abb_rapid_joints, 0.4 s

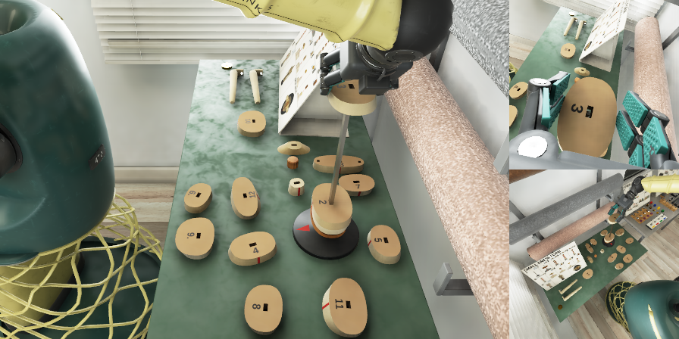R joints 154 16 26 95 23 -65 85, 700 8 366, -16 70 -70, 97 22 0, 74. Torso joints 405. Base. Camera 678 -607 698, -16 73 -66, 98 22 1
MoveAbsJ [153.6,16.4,25.7,94.5,22.9,-65.1,84.6], vmax, fine, tool0;
g_MoveTo 74.4;
Set_torso [405.0];
Set_base [0.0,0.0,0.0];

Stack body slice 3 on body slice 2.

MoveAbsJ [153.4,16.5,25.7,95.0,22.9,-64.5,84.2], vmax, fine, tool0;
g_MoveTo 62.7;
